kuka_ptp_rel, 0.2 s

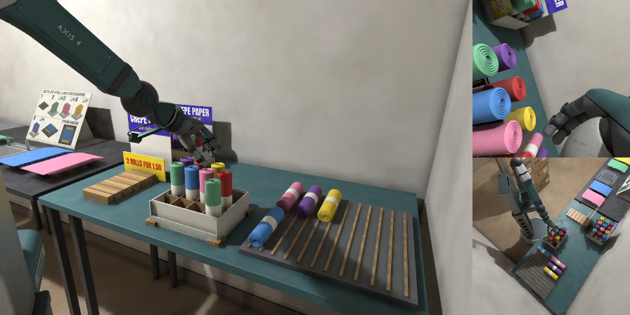R joints 73 3 131 -8 -37, 203 -486 182, -24 -46 -85, 72 -67 17, 44, tips 15 17 125, 21 76 125, 4 77 125. Torso joints 558. Base. Camera -492 -233 432, 86 -41 -32, -43 -90 0

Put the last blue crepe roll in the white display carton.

PTP_REL {A1 1.60, A2 -0.41, A3 0.16, A4 -0.42, A5 6.70}
GRIP(43.6)
